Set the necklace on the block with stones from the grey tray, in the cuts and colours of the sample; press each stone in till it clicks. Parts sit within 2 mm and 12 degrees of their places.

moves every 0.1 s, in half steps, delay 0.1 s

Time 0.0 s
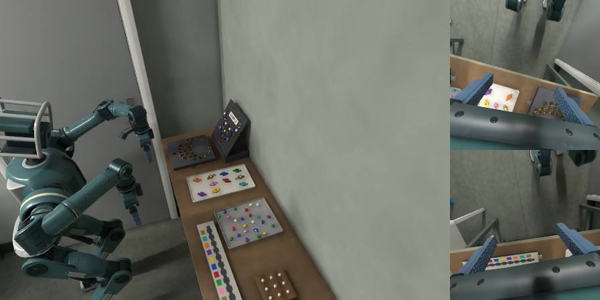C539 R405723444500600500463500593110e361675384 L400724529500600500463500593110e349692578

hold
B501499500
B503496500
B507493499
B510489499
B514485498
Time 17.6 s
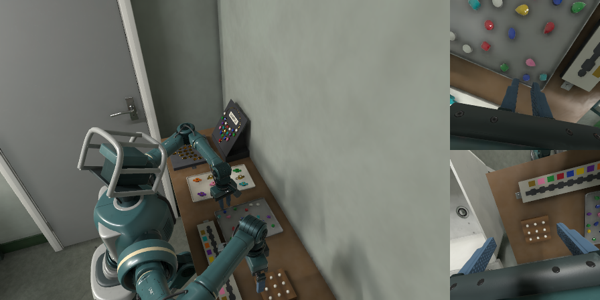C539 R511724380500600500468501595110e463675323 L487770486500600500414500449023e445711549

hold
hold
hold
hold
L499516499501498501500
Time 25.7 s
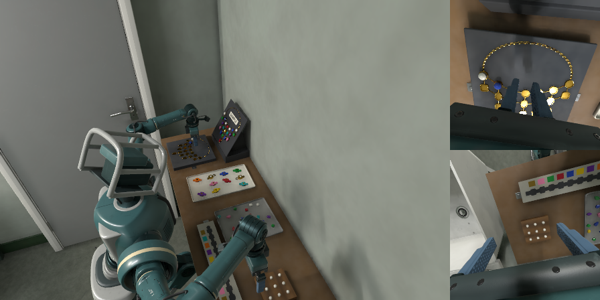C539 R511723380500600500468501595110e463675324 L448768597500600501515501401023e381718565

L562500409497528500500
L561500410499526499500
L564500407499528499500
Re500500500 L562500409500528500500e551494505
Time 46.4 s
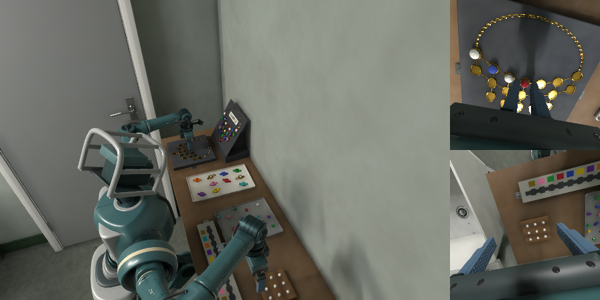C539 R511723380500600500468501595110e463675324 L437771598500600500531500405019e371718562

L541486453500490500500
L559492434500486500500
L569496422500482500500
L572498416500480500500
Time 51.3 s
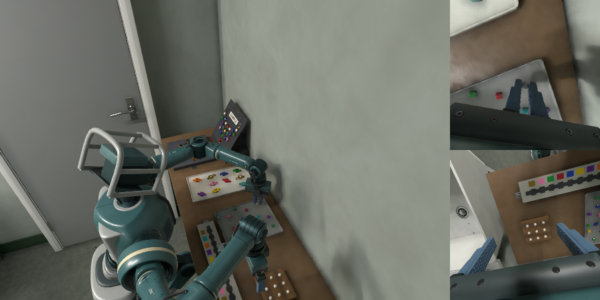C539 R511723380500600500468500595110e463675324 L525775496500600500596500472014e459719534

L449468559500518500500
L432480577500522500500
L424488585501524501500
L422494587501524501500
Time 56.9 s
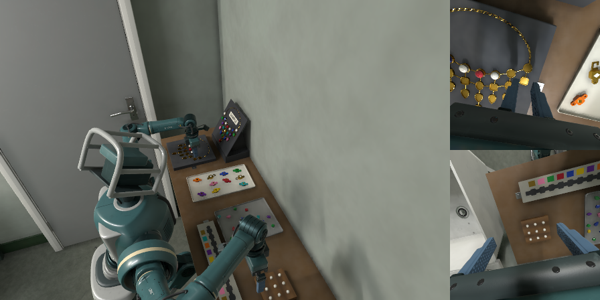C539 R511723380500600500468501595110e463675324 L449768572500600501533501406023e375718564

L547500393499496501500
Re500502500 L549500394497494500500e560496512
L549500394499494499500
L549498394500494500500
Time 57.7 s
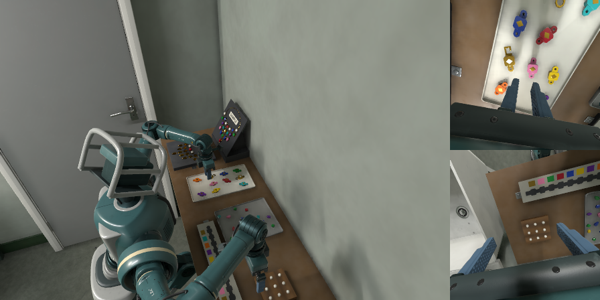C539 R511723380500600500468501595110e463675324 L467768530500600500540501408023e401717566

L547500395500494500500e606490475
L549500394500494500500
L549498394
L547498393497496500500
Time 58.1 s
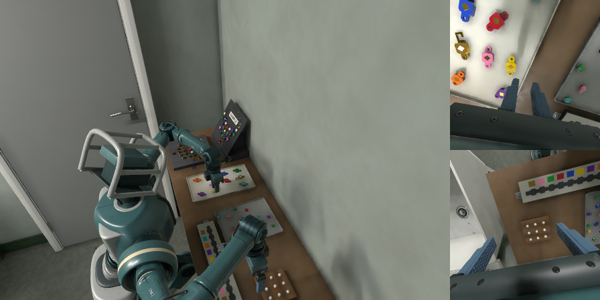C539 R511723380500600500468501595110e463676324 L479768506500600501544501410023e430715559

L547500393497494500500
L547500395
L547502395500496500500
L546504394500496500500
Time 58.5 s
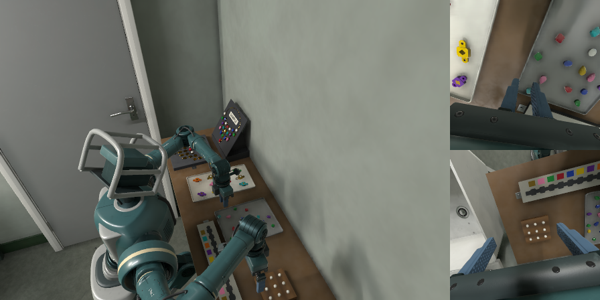C539 R511723380500600499468501595110e463676324 L488768483500600500547500412023e450715544

L547506395499494499500
L544508401500494497500
L541512409
L532514429500498500500
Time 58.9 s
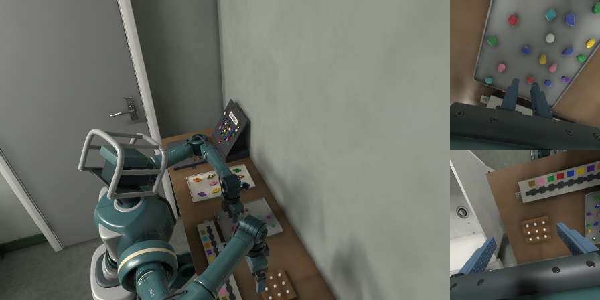C539 R511723380500600499468501595110e463676324 L497769464500600500550500413023e461715530

L520512457499498499500
L511508482499498499500
hold
hold
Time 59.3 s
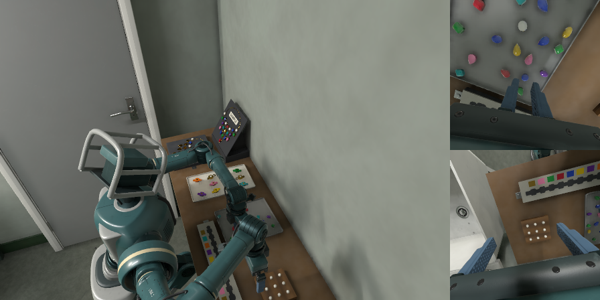C539 R511723380500600500468501595110e463676324 L502771454500600500551500414023e467716520

L500500500
L500502500500502500500
L499514501500510500500
L499526501500518500500
L499534501500514500500
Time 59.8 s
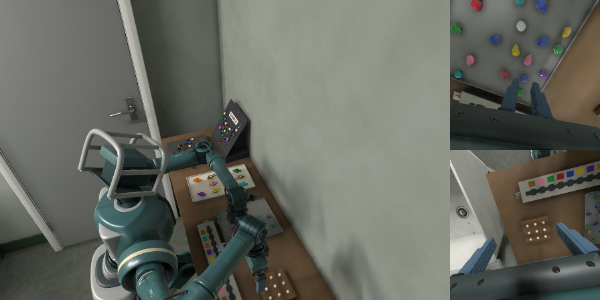C539 R511723380500600500468500595110e463676324 L502772453500600500549500413023e467717520

L500532500
L500524500
L500514500
hold
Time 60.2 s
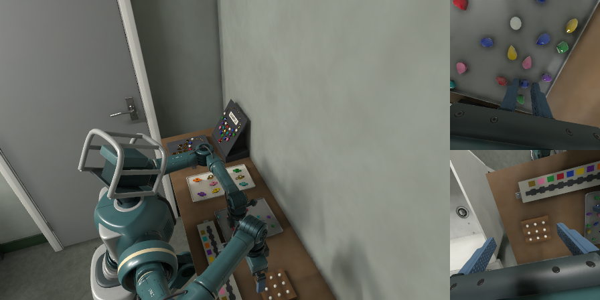C539 R511723380500600500468500595110e463676324 L501779454500600500543500410023e467720520

hold
hold
L500500500500500500477
hold
hold
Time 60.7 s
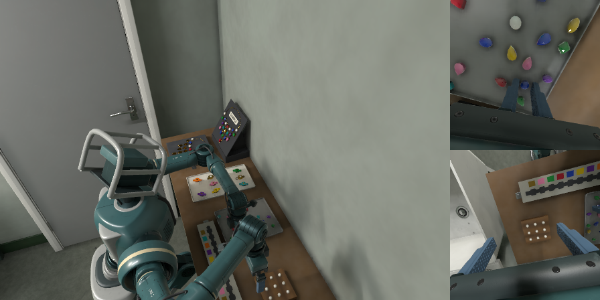C539 R511723380500600500468500595110e463676324 L501779454500600500543500410018e467721520

hold
L500492500
L500478500
L497464508
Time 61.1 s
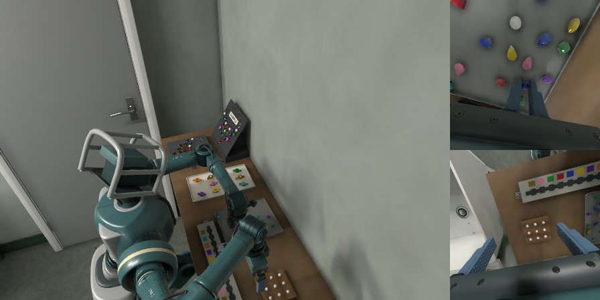C539 R511723380500600500468500595110e463676324 L501778454500600500543500410014e467720520

L491458520500502500500
L482460542
L472468567500502500500
L463480587e449482580
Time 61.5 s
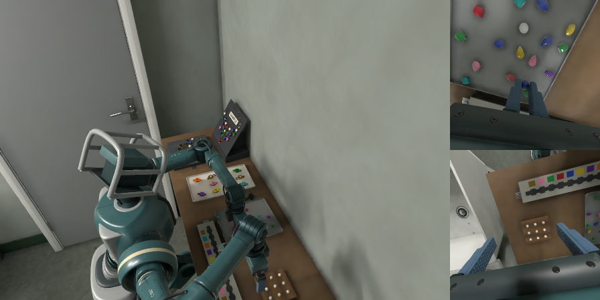C539 R511724380500600500468500595110e463676324 L499770460501600500543500409014e462716529

L459488596500502500500e439488584
L457494600501504501500
L457498600
L456500602501504501500
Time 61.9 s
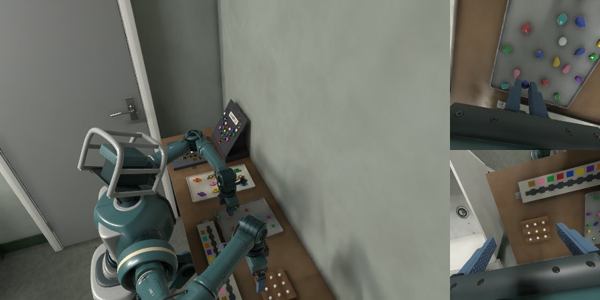C539 R511724380500600500468500595110e463675324 L490768480500600500541500409014e448714546

L457500600
L457502600500502500500
L457500600500502500500
L456500602501504501500
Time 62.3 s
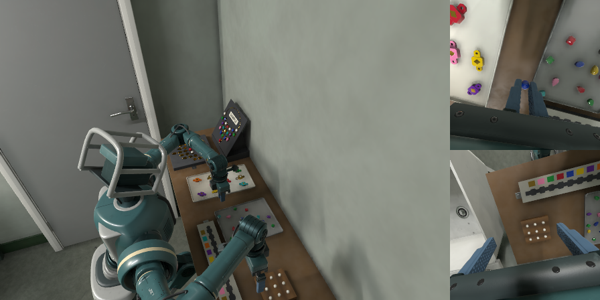C539 R511724380500600500468500595110e463675324 L481768501501600500539499408014e429716559

L456500602501504501500
L457500600
L457500600500502500500
L457500600500504500500
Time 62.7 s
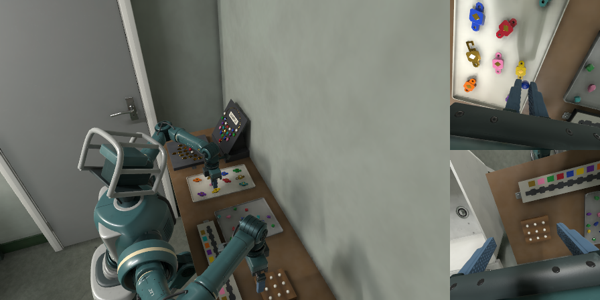C539 R511723380500600500468500595110e463675324 L472768522500600500537500407014e407717566

L457500600
L456500602501502501500
L457500600501502501500
L457500600500504500500
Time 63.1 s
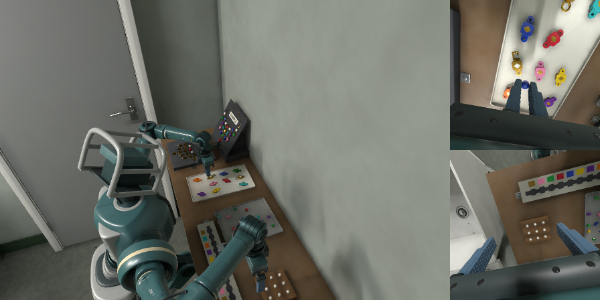C539 R511723380500600500468500595110e463675324 L463768543500600500535500406014e390718566

L456500602
L457500600501502499500
L457502600503504500500
L459502596
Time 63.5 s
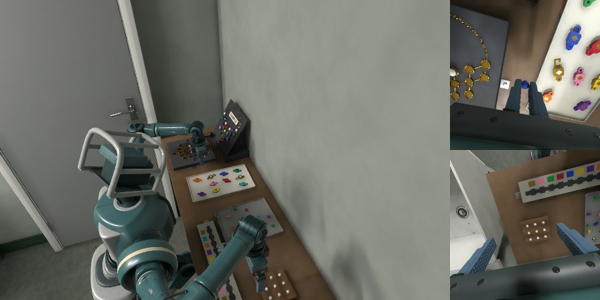C539 R511723380500600500468500595110e463675324 L454768564501600500533499406014e377718564

L459502593500502500500
L466500578500502500500
L475500556
L489500529
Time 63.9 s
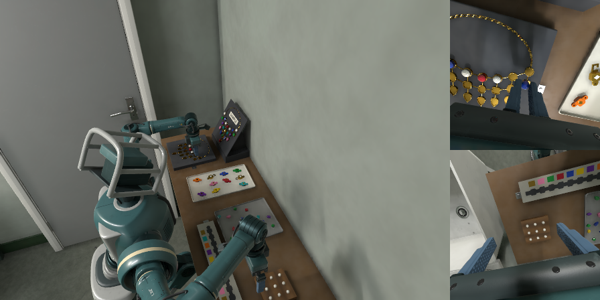C539 R511723380500600500468500595110e463675324 L447768581500600499531499405014e374718563

L495500513
hold
hold
hold
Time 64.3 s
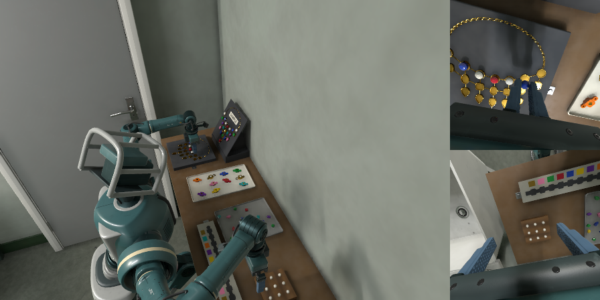C539 R511723380500600500468500595110e463675324 L445768585500600500531500405014e373718563

L500512500
L500524500
L500528500
L499524499
L500518500
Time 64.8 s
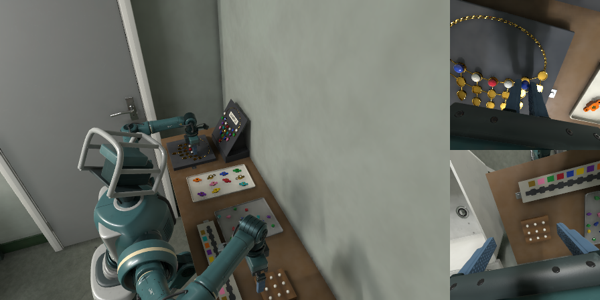C539 R511723380500600500468501595110e463675324 L445772585500600500531500405014e373718563

L500512500
L500510500
L500510500
L500510500
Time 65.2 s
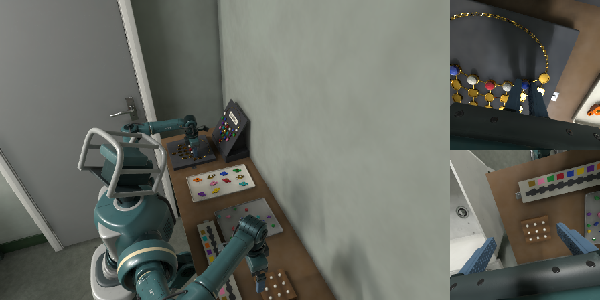C539 R511723380500600500468500595110e463675324 L445774585500600500531500405014e373718563

hold
hold
L500506500
L500500500
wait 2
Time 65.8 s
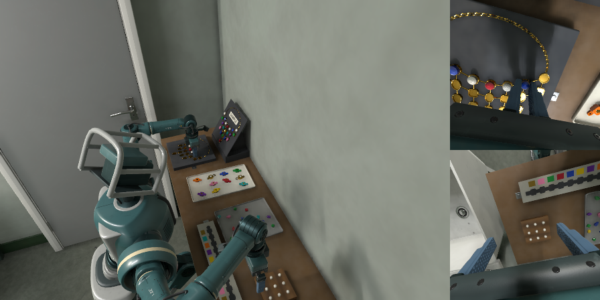C539 R511723380500600500468500595110e463675324 L445774585500600500531500405014e373718563

hold
L500502500
L500504500500500500515
L500504500500500500505
L500504500
hold
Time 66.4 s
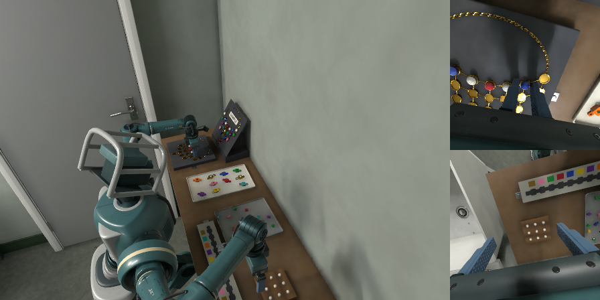C539 R511723380500600500468500595110e463675324 L445775585500600500531500405025e373718563

L500498500
L500486500
L501470499
L507468488
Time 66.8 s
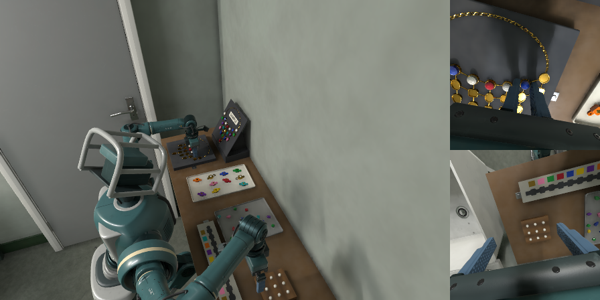C539 R511723380500600500468501595110e463675324 L445773585500600500531500405019e373718563

L518478472500500500504
L534486449
L548492428
L557496411
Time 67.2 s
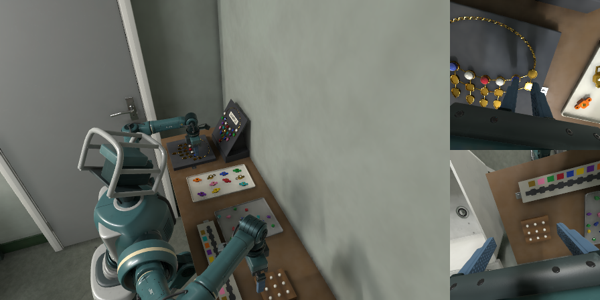C539 R511723380500600500468501595110e463675324 L449769579500600500531500405023e375718564

L561498404
L561498404
L561498404500498500500
L561500404e578500507
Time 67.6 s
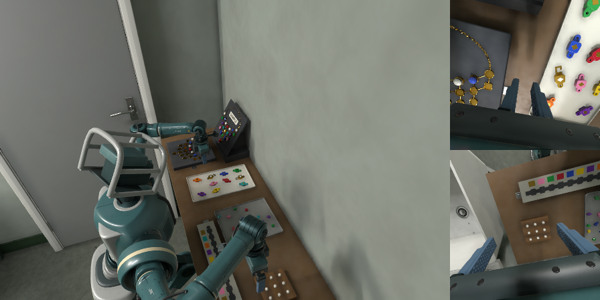C539 R511723380500600500468501595110e463675324 L462768557500600500531500405023e390719566

L561500404e583498501
L563500406e589500496
L560500406e594504489
L560500406499498501500e598502482
